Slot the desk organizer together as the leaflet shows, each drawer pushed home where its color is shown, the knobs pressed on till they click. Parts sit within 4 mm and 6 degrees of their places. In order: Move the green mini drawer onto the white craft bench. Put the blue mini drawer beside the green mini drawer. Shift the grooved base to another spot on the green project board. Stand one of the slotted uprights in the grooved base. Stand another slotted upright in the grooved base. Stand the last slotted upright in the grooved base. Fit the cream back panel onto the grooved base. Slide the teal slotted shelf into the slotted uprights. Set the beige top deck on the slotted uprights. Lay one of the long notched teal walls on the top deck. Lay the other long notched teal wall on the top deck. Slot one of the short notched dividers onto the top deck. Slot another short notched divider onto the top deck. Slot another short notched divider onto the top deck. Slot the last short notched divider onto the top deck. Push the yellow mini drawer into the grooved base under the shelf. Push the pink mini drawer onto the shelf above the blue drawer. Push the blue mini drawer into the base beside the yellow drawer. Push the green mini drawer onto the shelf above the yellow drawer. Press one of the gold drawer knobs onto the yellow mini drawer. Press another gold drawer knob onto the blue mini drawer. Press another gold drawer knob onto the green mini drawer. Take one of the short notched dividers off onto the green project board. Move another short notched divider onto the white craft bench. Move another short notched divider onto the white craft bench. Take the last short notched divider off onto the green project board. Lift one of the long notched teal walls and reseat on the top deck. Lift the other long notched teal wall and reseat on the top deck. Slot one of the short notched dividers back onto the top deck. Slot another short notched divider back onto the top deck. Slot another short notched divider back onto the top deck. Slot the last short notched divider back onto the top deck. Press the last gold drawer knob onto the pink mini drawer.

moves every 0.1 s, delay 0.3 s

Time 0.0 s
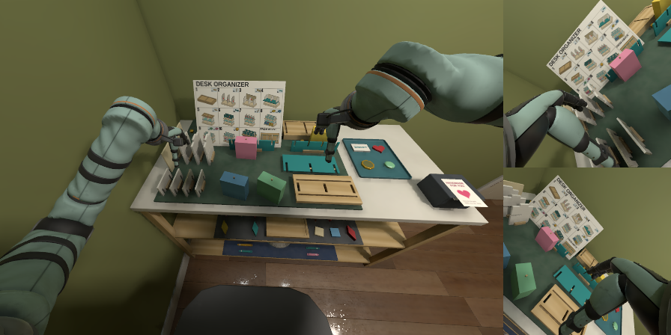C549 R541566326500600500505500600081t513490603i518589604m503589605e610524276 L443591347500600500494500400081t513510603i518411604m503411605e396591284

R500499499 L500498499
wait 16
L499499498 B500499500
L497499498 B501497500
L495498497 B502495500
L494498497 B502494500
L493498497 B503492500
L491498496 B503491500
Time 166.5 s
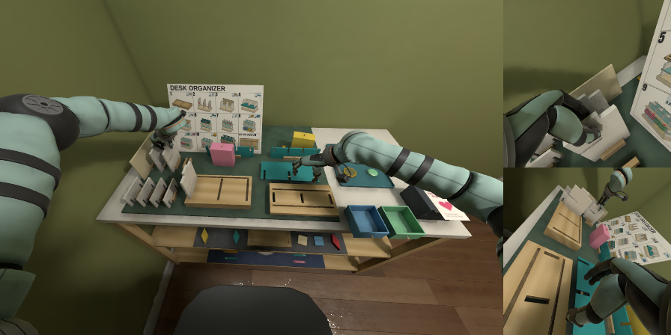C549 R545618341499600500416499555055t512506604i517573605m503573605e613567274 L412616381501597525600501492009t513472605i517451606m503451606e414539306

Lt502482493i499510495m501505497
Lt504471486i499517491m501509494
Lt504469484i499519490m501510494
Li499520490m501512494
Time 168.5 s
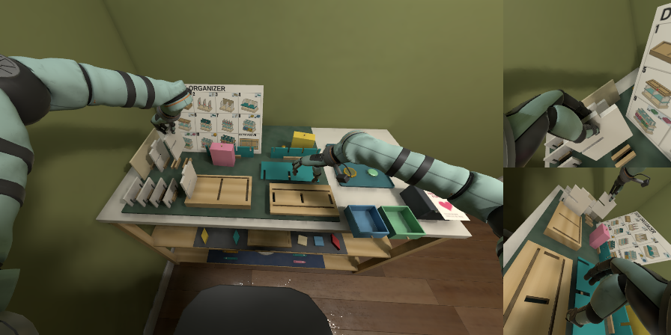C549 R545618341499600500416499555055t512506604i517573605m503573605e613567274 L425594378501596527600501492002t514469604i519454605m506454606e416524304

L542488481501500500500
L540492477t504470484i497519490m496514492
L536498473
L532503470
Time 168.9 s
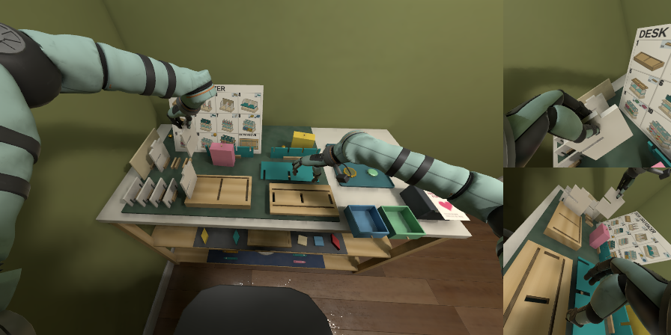C549 R545618341499600500416499555055t512506604i517573605m503573605e613567274 L443586373499596529600503493002t514469605i519455605m508454606e425517304

L527508466
L523512463
L518517465
L512520468
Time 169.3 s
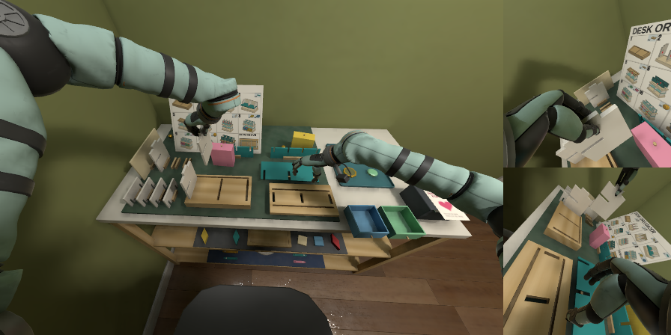C549 R545618341499600500416499555055t512506604i517573605m503573605e613567275 L459587361499596530600503493002t514469605i518455605m507454606e432513303

L508521473
L505521479
L502520486t505470484
L500518491
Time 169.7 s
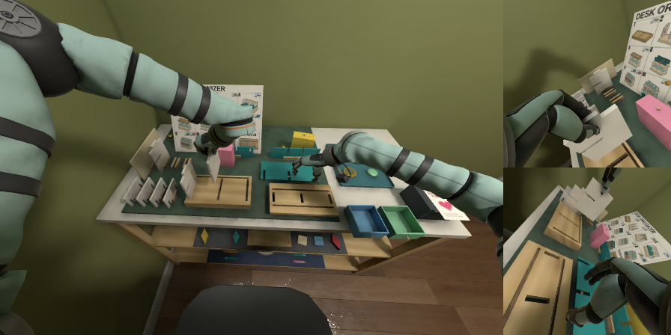C549 R545618341499600500416499555055t512506604i517573605m503573605e613567275 L466595346499596530600503493002t514469605i518455605m507454606e436513303

L500515494
L500510496e500513505
L499506497e499508503
L498503499e501506502
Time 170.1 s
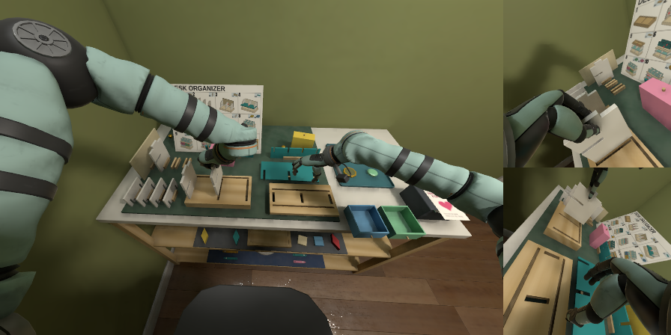C549 R545618341499600500416499555055t512506604i517573605m503573605e613567275 L467603341499596529600503493002t514469605i518455605m507454606e437518305

hold
L499499499
hold
hold
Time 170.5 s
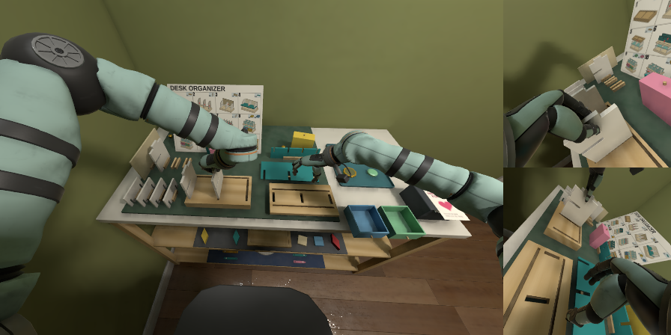C549 R545618341499600500416499555055t512506604i517573605m503573605e613567275 L467607340499596529600503493002t514469605i518455605m507454606e437521307

hold
hold
L499499499499500501500
L499500499498500501500t505470484i498518491m497514492
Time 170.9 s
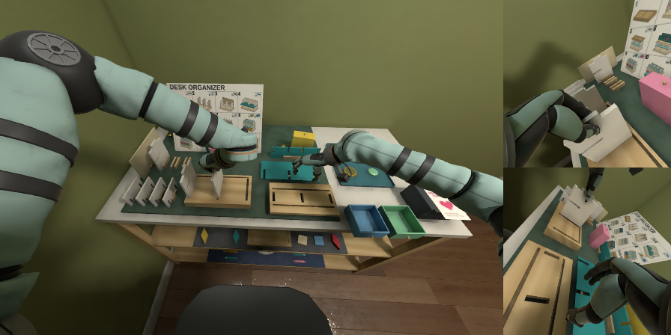C549 R545617341499600500416499555055t512506604i517573605m503573605e613567274 L467606340499596529600503493002t514469605i518455605m507454606e437521306

L499501499497499501500
L499501499498499501500
L499499500499500501500i499520490m499510494
hold
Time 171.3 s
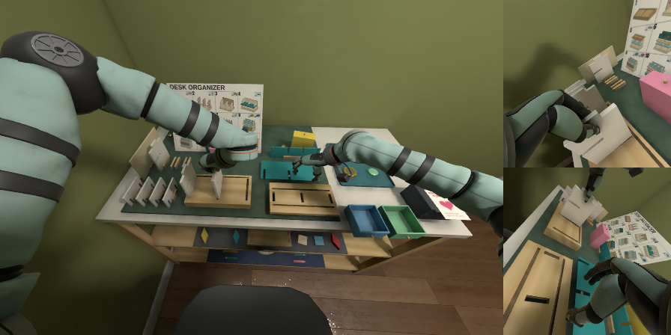C549 R545617341499600500416499555055t512506604i517573605m503573605e613567274 L467607340498596527600504494001t515469605i518454605m506455605e438521306

Li499521489m500506497
Lt501470484m501504498
Lt500472486i499519490
Lt499476489i498517492m500504498
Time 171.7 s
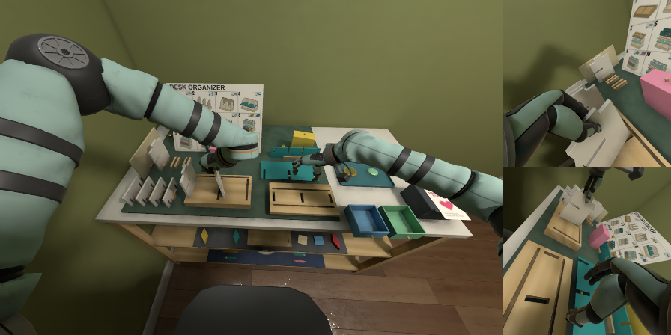C549 R545617341499600500416499555055t512506604i517573605m503573605e613567274 L467607340497597525600505494000t518468604i517453606m503458604e439522307

Lt498478490i499515493
Lt498480492i499514494m500504498
Lt498481493i497511496m500505498
Lt498482493i496510496
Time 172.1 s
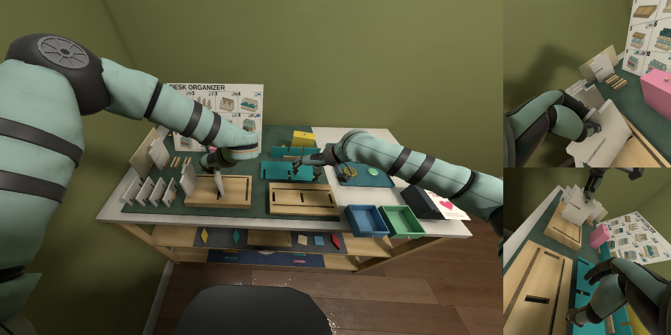C549 R545617341499600500416499555055t512506604i517573605m503573605e613567274 L467607340497597525600505494001t517468604i520453606m504456605e439522307

Lt499482493
Lt499483493m501505497
Lt499484494i499512495
hold
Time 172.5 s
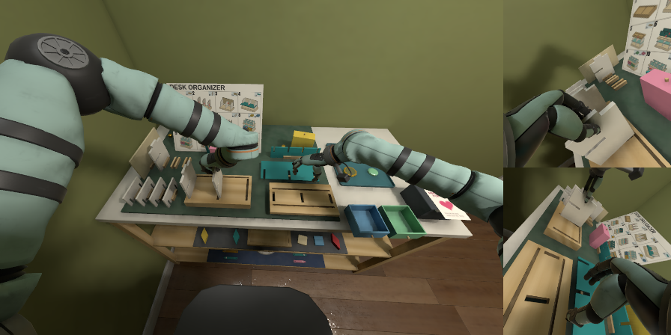C549 R545617341499600500416499555055t512506604i517573605m503573605e613567274 L467607340497597525600505494002t515469605i520453606m503454606e439522307

Lt499485494
hold
L499499499499501501500i498510496
L500499499499503502500
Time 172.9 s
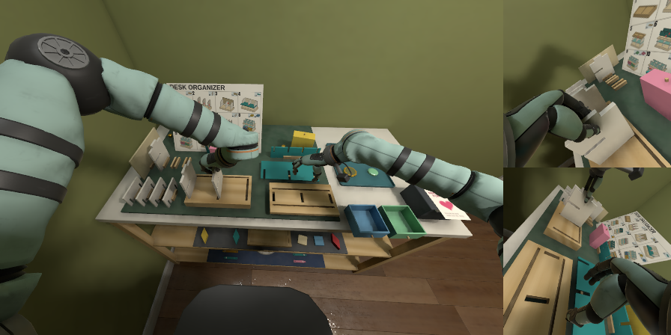C549 R545617341499600500416499555055t512506604i517573605m503573605e613567274 L467607340497597525600505494003t515469605i519454606m504454606e439522307

L500498499499503502500
L499498499499503502500
L499498499498503502500
L499498499498503502500
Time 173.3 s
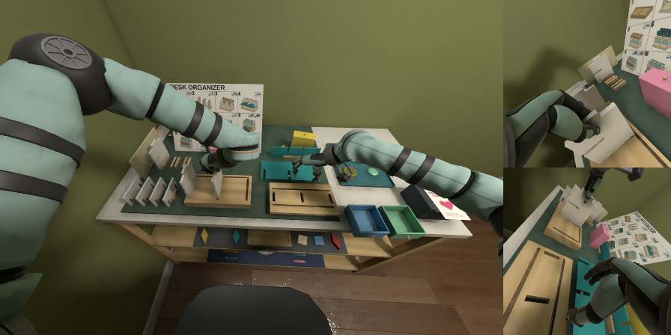C549 R545617341499600500416499555055t512506604i517573605m503573605e613567274 L467607340496597524599507491003t514469605i519454606m504454605e440522307

hold
L499499499500501500500
hold
Lt498484494
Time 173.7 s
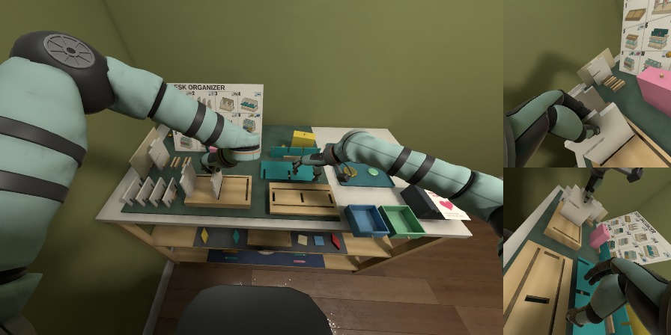C549 R545617341499600500416499555055t512506604i517573605m503573605e613567274 L467607340494597522599509487003t514469605i518454606m504454605e441521306

hold
hold
L499498499500499500500
L499499499500496499500
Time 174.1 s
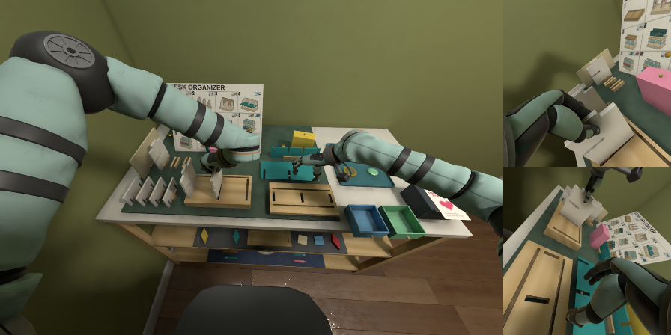C549 R545617341499600500416499555055t512506604i517573605m503573605e613567274 L467607340494597522599509486003t514469605i518454606m504454606e441521306

L499499499500496498500
hold
L499499499
L499501499
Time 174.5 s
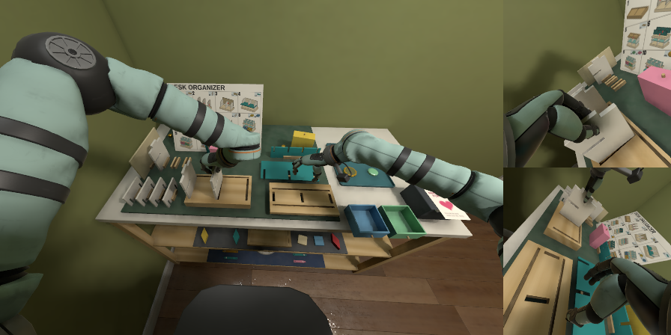C549 R545617341499600500416499555055t512506604i517573605m503573605e613567274 L467607340494597521599508490003t513469605i518454606m504453606e441521307

L499502499
L499502498
L499502498
L499498499
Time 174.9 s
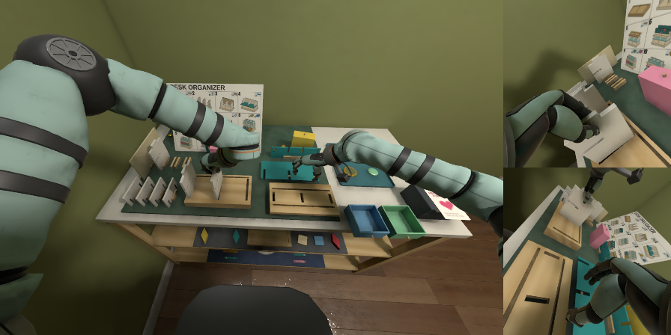C549 R545617341499600500416499555055t512506604i517573605m503573605e613567274 L467608341494598521599508490003t513469605i518454606m504453606e440522307

hold
L499499498
hold
hold
